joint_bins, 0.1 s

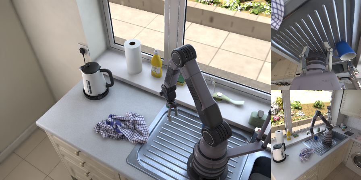R joints -19 39 128 0 27 -15, 281 94 132, -22 -8 -97, 55 -83 -6, 47. Camera -561 414 1272, 69 -10 -71, -22 -97 -7

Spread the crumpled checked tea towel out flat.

116 130 126 128 124 127 114
